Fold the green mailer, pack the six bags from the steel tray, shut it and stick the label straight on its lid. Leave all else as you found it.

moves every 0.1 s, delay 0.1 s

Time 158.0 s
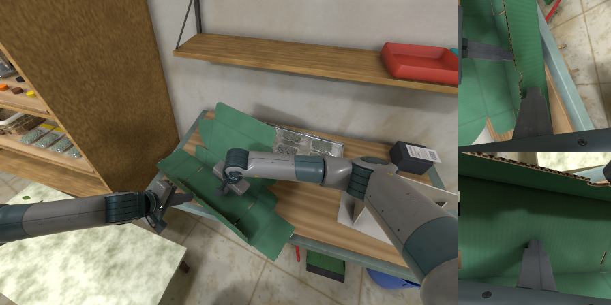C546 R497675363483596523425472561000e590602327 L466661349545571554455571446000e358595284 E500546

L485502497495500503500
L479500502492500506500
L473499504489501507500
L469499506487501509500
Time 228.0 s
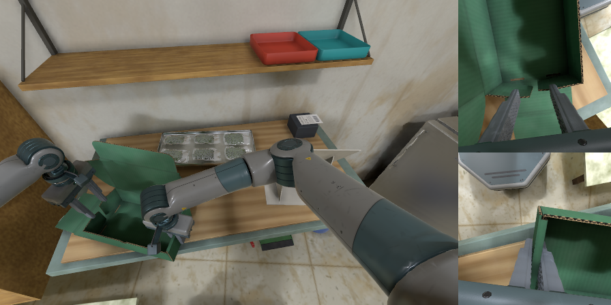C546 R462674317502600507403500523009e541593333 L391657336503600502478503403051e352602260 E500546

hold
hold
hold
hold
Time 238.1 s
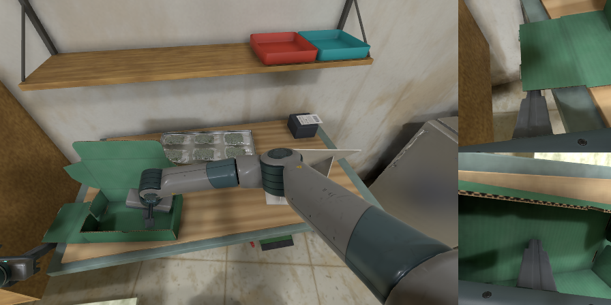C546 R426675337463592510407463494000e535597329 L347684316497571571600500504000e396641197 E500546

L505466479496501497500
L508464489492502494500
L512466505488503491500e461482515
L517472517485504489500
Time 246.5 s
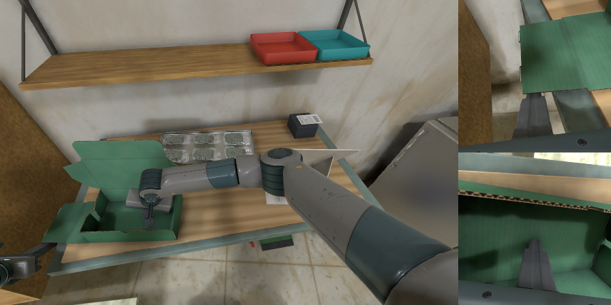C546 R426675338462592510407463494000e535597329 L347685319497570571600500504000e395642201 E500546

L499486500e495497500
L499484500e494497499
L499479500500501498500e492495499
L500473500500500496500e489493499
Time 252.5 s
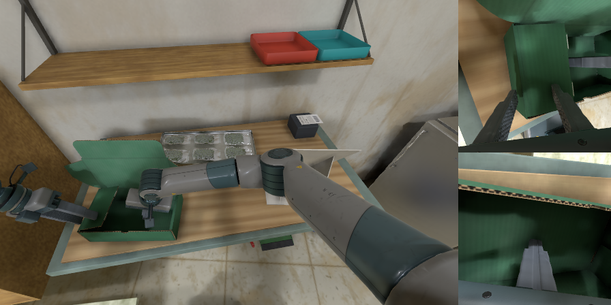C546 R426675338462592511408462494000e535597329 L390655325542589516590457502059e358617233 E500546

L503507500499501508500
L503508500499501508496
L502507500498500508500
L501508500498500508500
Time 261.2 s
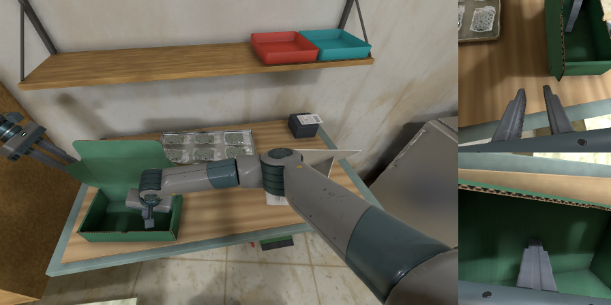C546 R426675337462592511408462494000e535597328 L366638366555584500507495400030e358590286 E500546

L513499498
L506499499501502499500
hold
L502500499
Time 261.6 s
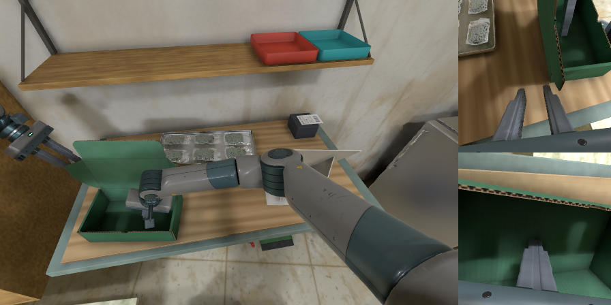C546 R426675337462592511408462494000e535597329 L369638366556583499502497400030e358590286 E500546

hold
hold
L501499496
L500499493
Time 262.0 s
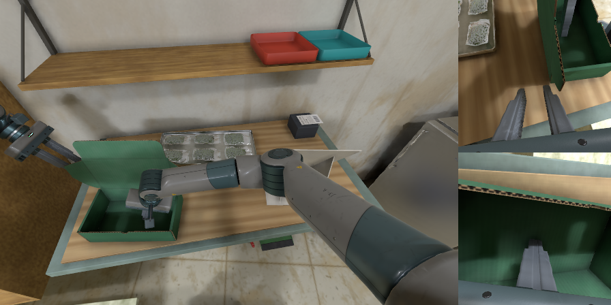C546 R426675337462592511408462494000e535597329 L369638366556583499502497400030e358590286 E500546

L501499488500500499500
L501499485500500498505
L504499484
L506498484500500497500
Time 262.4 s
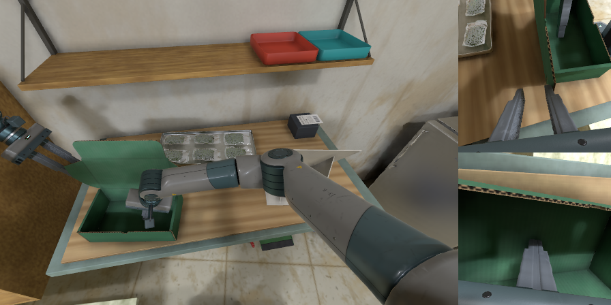C546 R426675337462592511408462494000e536597329 L370638362557582499502497400035e355591281 E500546

L508499485500500497500
L511499486500500496508
L513500487500500495500
L515500488500500494509
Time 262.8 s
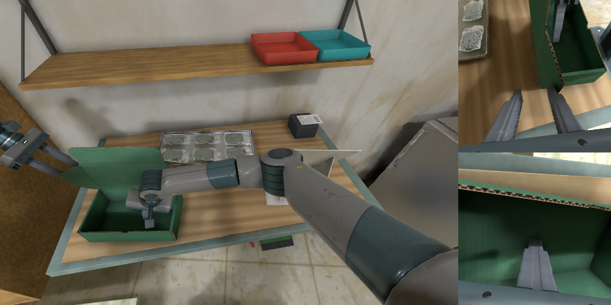C546 R427675337462592511408462494000e536597329 L372638357560580499502497400043e354593276 E500546

L517500489500500493500
L520500490500500492507
L523500490500500492500
L524499491500500492500
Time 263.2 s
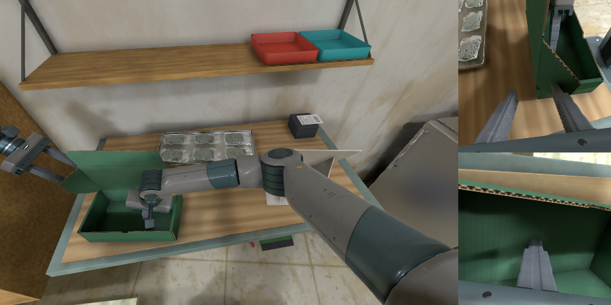C546 R427675337462592511407462494000e536597329 L377638354566575499501497400059e353595273 E500546

L525499490500500492500
L524499489500499492500
L520499490501499493500
L516499491
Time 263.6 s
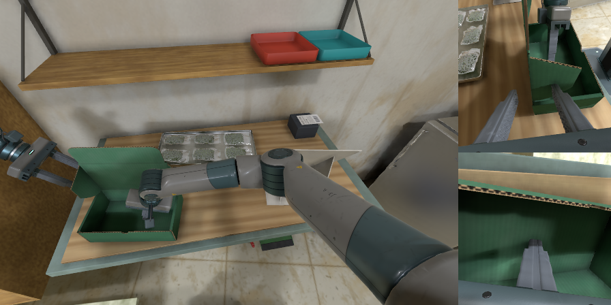C546 R426675337462592511408462494000e536597328 L385638351572569499501498400058e353598268 E500546

L510499494500500497500
hold
L503499499
hold
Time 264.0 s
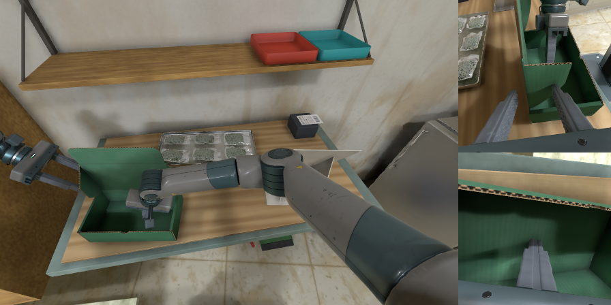C546 R426675337462592511408462494000e536597329 L387638350574567499501498400059e353599267 E500546

hold
hold
L509500499500500497500
L517500498500500494497
L523500499500500493500
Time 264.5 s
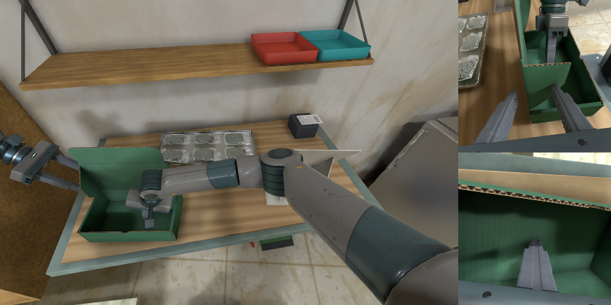C546 R426675337462592511408462494000e536597329 L388638350575567499501498400059e353600267 E500546

L523500502500500493497
L521500505500500493497e506509505
L518500506500499494497e507508507
L515499507500499495497e507507507
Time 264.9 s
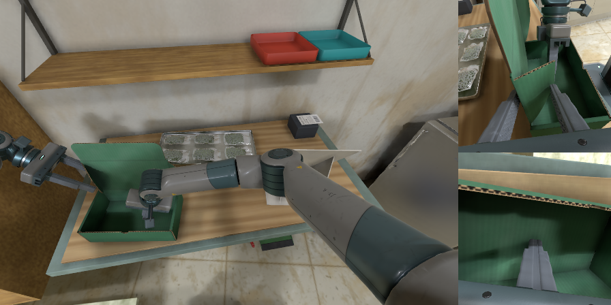C546 R426675337462592511408462494000e536597329 L395639350580560499501497400053e355603267 E500546

L512499507501499496497e508506508
L510499507501500497497e507505509
L507499506500500499497
L504499504500500500497
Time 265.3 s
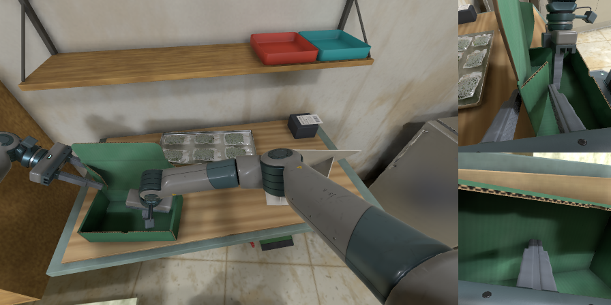C546 R426675337462592511408462494000e536597329 L399639353583556500501498400047e357605269 E500546

hold
L501499500500500500497
hold
L500500500500500500497
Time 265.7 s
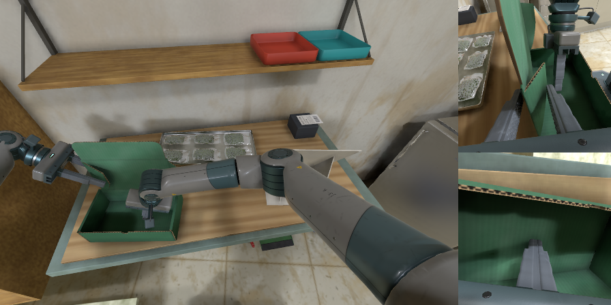C546 R426675337462592511408462494000e535597329 L400639354583556499501498400041e357605270 E500546

hold
L500500500500499500497
hold
L501499499500500500497
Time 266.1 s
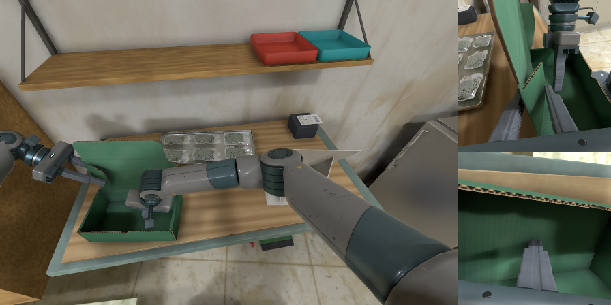C546 R426675337462592511408462494000e535597329 L400639354583556499501498400035e357605270 E500546

hold
L501499500500500500497
hold
L501499500500500500497
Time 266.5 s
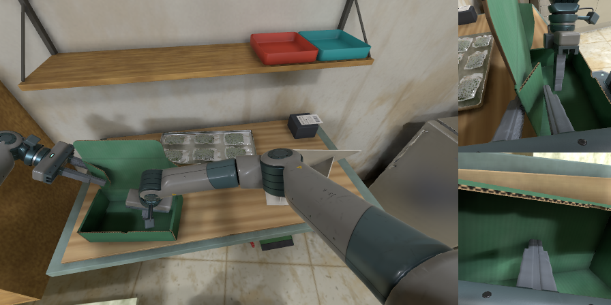C546 R426675337462592511408462494000e535597329 L400639354583556499501498400030e357605270 E500546

hold
L501499499500500500497
hold
L501500499500499500497
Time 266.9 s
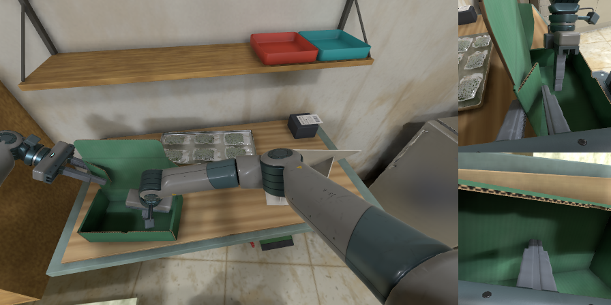C546 R426675337462592511408462494000e535597329 L400639354583556499501497400024e357605270 E500546

hold
L500500500500500500497
hold
L500499500500500500497
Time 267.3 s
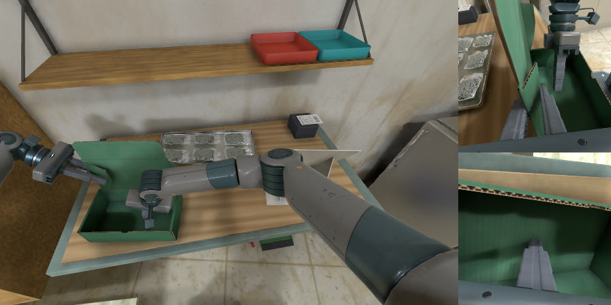C546 R426675337462592511408462494000e535597329 L400639354583556499501497400018e357605270 E500546

hold
L501499499501500500497
hold
hold
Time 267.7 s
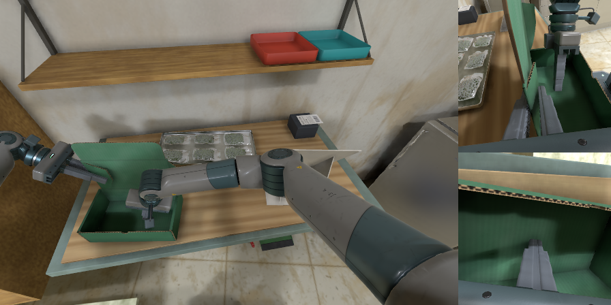C546 R426675337462592511408462494000e535597329 L400639354583556500501498400013e357605270 E500546

L501499499500500500500
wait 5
L502499499
hold
hold
hold
L498499497500500501507
L494499495500500501521
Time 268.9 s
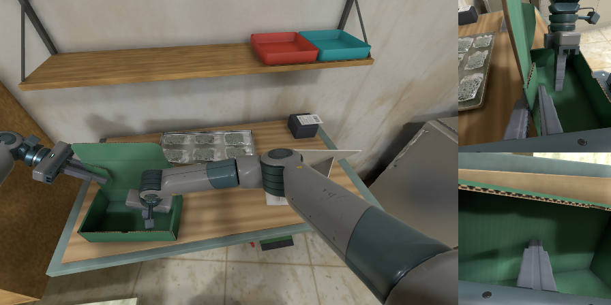C546 R426675337462592511408462494000e536597329 L400639354583556500501498400014e357605270 E500546

L486499494500500503500
L479500493500500504504
L473500495500500505500
L471500497500500506500
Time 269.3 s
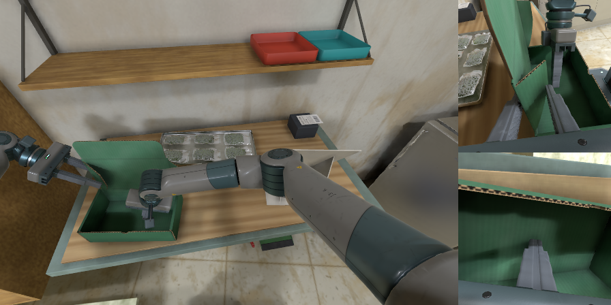C546 R426675337462592511408462494000e535597329 L395639352581559500501498400038e355603268 E500546

L469500496500499507500
L469501493501499508500
L471504484502499508500
L475507475502499509505
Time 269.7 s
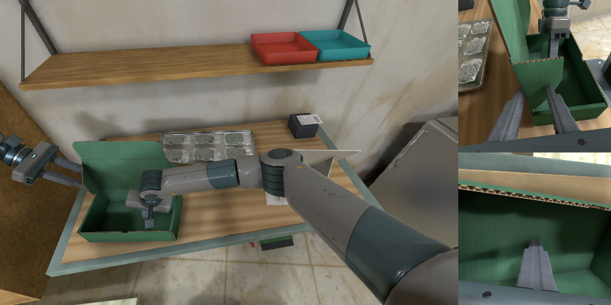C546 R426675337462592511408462494000e535597329 L385639350576565501502499400038e352599266 E500546

L485511468502499509500
L494514464501500508500
L504515462500500507497
L510516462500500506500e486485462
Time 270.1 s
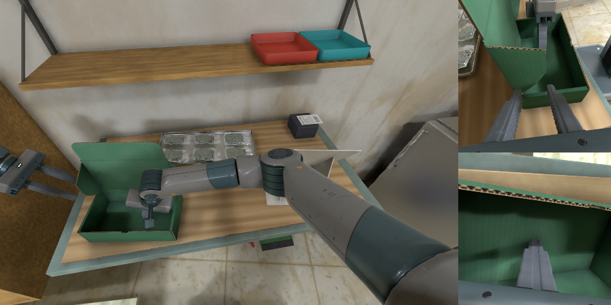C546 R426675337462592511408462494000e536597329 L380643340569572503503501400043e347595253 E500546

L517516465500500505500e489486466
L521516470e492489473
L521512477500500502500e496493481
L516509483
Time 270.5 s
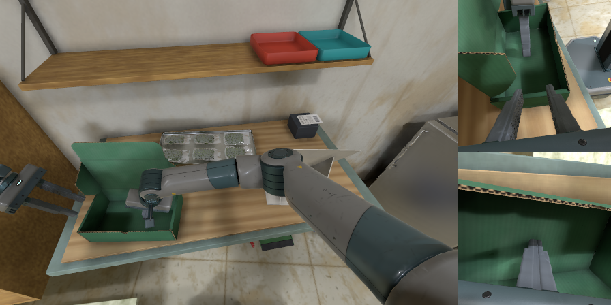C546 R426675338462592511408462494000e536597329 L385648329565576503503501400040e343590242 E500546

L510504490500500501500
hold
hold
hold
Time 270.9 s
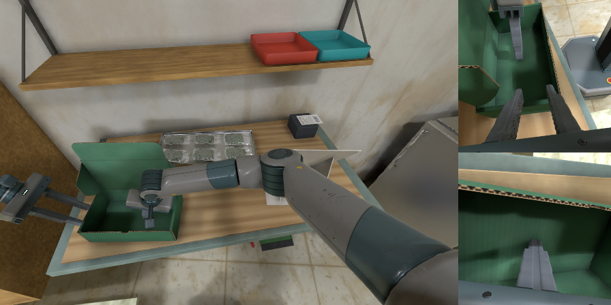C546 R426675338462592511408462494000e535597329 L388650326564576503503501400040e343589240 E500546

hold
hold
L500499500
hold
L500500500
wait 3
L500503499
L500507499
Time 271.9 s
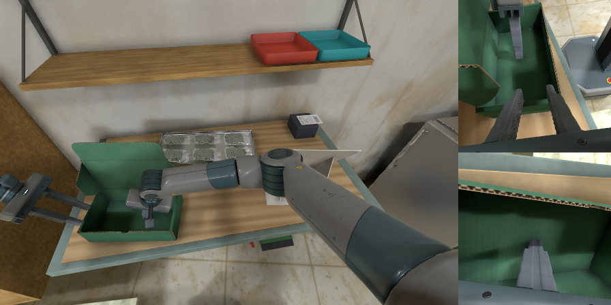C546 R426675338462592511408462494000e535597329 L388651326564576503503501400040e343590240 E500546

R501505499 L500509499
R502502499500501500500 L501508499
R504495499499503500500 L501507499
R508486498499506501500 L502506499
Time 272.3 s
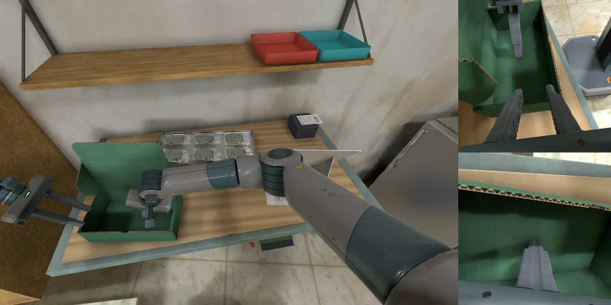C546 R427675337462592511408462494000e536597329 L388653326565576503503501400040e344591240 E500546

R513476496498509502500 L502506498
R517468494498512504500e521497507 L502507498500500501500
R518464493497515504500e523498507 L502508498
R519462493496516505500
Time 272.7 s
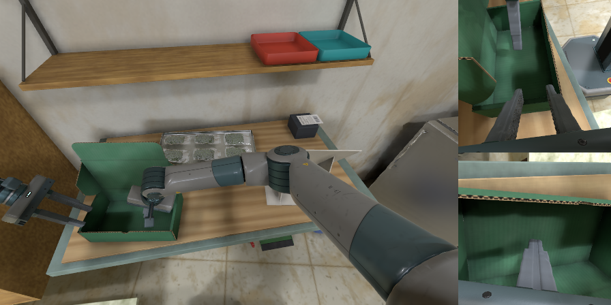C546 R431667336461591513409460505000e542596331 L388653326565576502503501400040e344592240 E500546

R518460493496516505500
R519461494496517505500
R521465494496517505500
R523470494495517505500
